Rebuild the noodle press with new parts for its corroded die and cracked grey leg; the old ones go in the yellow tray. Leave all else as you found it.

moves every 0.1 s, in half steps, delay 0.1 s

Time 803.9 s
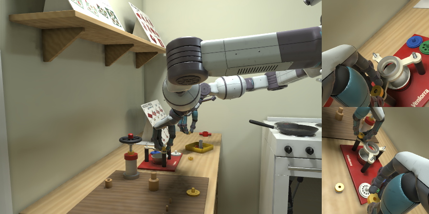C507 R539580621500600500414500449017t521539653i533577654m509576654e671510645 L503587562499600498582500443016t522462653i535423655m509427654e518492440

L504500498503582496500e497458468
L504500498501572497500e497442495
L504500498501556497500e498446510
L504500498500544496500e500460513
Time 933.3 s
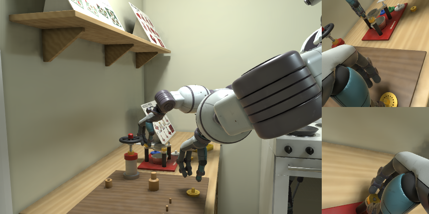C507 R481587583499600499441500581017t522538653i534577654m509575654e603529611 L529594490499600499559500419040t521472653i534412654m509412654e547510357

R496498497502580499500e436510423
R498498496504568498500e448506432
R498498496504548498500e460502448
R498500496502526499500e475500468
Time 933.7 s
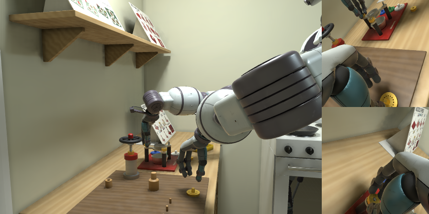C507 R481587582500600499496501600017t522538652i534577654m509575654e590532595 L529594490499600499559500419040t521472653i534412654m509412654e547510357

R498498496502510499500
hold
Rt502511498i499493498
hold
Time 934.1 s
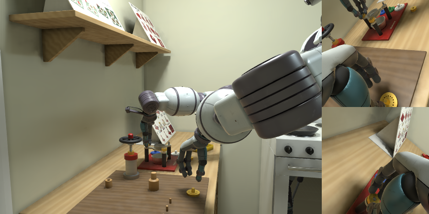C507 R481587582500600500503500600017t522539652i534577654m509575654e589532593 L529594490499600499559500419040t521472653i534412654m509412654e547510357

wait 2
R497500499
Rt501508498i499495499m500495498
Rt500503499i500498499m500498499
Rt500499500i500501500m500501500
hold
Rt500499500i500501500m500501500
Ri500501500m500501500
Rt501497500i500503500m500503500
Rt500494500i500506500m500508499
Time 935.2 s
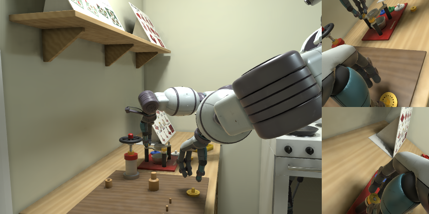C507 R481587582500600500503500600021t522537653i534579655m509577655e589532593 L529594490499600499559500419040t521472653i534412654m509412654e547510357

Rt500495500i499504500m500508499
hold
R500500500500496500500m500501500
R500500500500476500500
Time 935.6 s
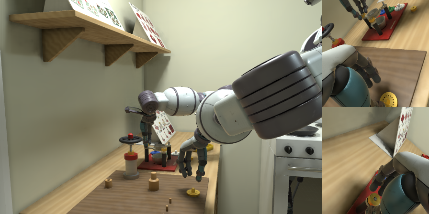C507 R481587582500600500503500600033t522532653i534584655m509586654e588531593 L529594490499600499559500419040t521472653i534412654m509412654e547510357

R503500501500452500500m500499500
R503500501498428501500e554490571
R502500504498410501500e565484584
R502498504498402501500e571480583
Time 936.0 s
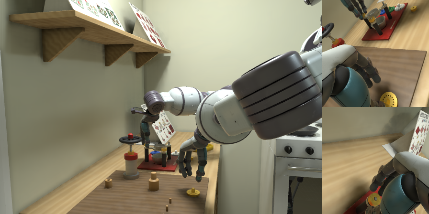C507 R481587582501600501464500593033t522532653i533584655m509585654e598529606 L529594490499600499559500419040t521472653i534412654m509412654e547510357

R503500501498402501500e570480576
R500498500496402502500e566476567
R502502499496402500500e558478556
R499496503496410502500e542468546
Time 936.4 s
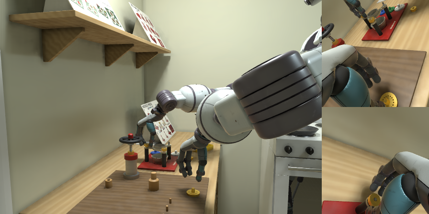C507 R481588582501600502416500554033t522531653i533584655m509585654e608526617 L529594490499600499559500419040t521472653i534412654m509412654e547510357

R499496503496418502500e527462536
R499498503496426502500e516468523
R498496501496432502500
R501498502496436500500
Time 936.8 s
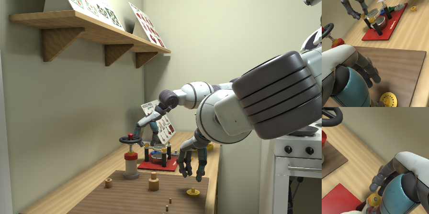C507 R481587582501600502401501490032t522532653i533584655m509585654e614518624 L529594490499600499559500419040t521472653i534412654m509412654e547510357

R501500502496436500500
R498498501496436500500
R498498501497436499500
R497498499498434501500
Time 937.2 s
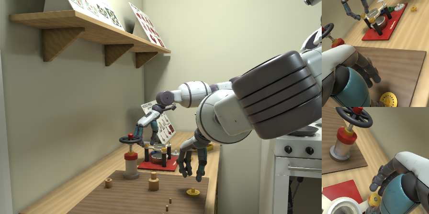C507 R481588583500600501413501451032t522532653i533584655m509585654e612519623 L529594490499600499559500419040t521472653i534412654m509412654e547510357

R497498499500430500500
R497500499499424498500
R496498500499416498500e414486427
R497500499499408498500e396472407
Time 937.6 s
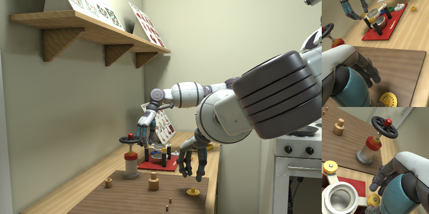C507 R481587583499600500455500411032t522532653i533584655m509585654e598520610 L529594490499600499559500419040t521472653i534412654m509412654e547510357

R496496497501420497500e403468406
R497498495501442497500e423472420
R501498497501468497500e453482448
R500496500501486497500e477488473
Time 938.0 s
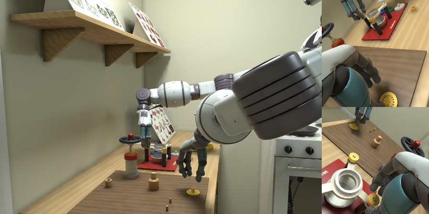C507 R481588583499600499501499400032t522532653i533584655m509585654e584516597 L529595490500600499559500419040t521472653i534412654m509412654e547510357

Re491494491
hold
hold
hold
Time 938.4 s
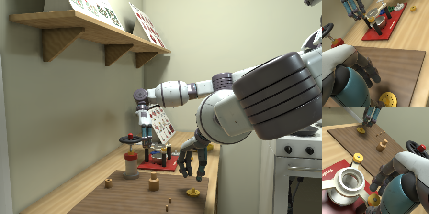C507 R481587583500600499507499400032t522532653i533584655m509585654e582515594 L529594490499600499559500419040t521472653i534412654m509412654e547511357

R502500499
hold
Rt500502500i500498500m500499500
Rt500504500i500495500m500496500
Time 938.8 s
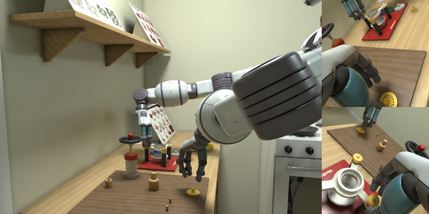C507 R481587582500600500507500400032t522532653i533584655m509585654e582515594 L529594490499600499559500419040t521472653i534412654m509412654e547510357

hold
Rt499504500i500495500m500496500
Rt499503500i500495500m500496500
Rt500499500i500495500
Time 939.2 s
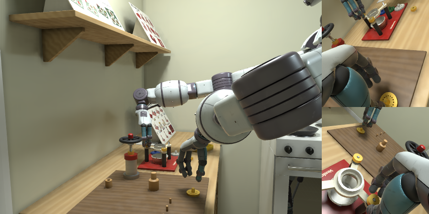C507 R481587583500600500507500400024t522535653i533579655m509581654e582515594 L529594490499600499559500419040t521472653i534412654m509412654e547510357

Rt500498500i500495500m500496501
Ri500500499m500496501
R500502500500506500500m500496500
R501502502500524500500i500501500m500494500
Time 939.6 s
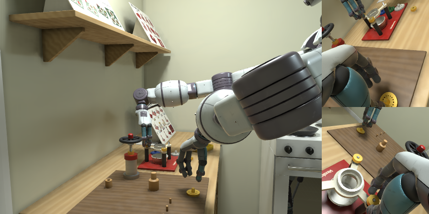C507 R481587582500600500507500400021t521534653i534576655m509576655e582515595 L529594490499600499559500419040t521472653i534412654m509412654e547510357

R501502502500544500500m501497500
R502500504501564502500t500506499i500499500m500499499
R502500504501576502500t501511497i499496498m500497497
R504500503499580503500t502515496i499494497m499493496e588514576
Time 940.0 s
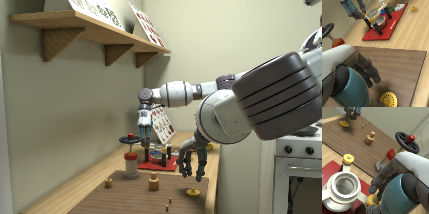C507 R481587582501600501478501402021t521534653i534577655m509574655e591518605 L529594490499600499559500419040t521472653i534412654m509412654e547510357

R503500501497578504500t502512497i499493498e579502567
R504498500497576504500
R504498498499572503500m500492497
R504498498499568503500t504511498
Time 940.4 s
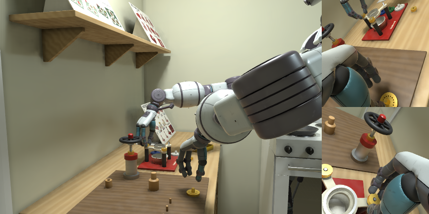C507 R481587583501600501429501430018t520537652i534576654m509575655e607519619 L529594490499600499559500419040t521472653i534412654m509412654e547510357

R502498499499566503500e534498523
R504498498499566503500
R503500496499564503500
R501500497501566502500t506512497m499490495
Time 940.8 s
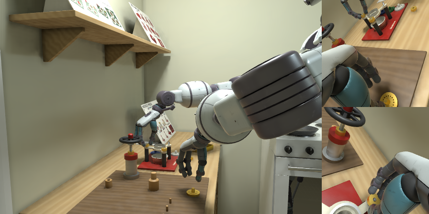C507 R481587583501600500404501471018t518537653i534575654m509576655e613518624 L529594490499600499559500419040t521472653i534412654m509412654e547510357

R502500499500572500500
R503500496500578500500
R501500497503580501500e474520475
R502500499504582500500e462518465
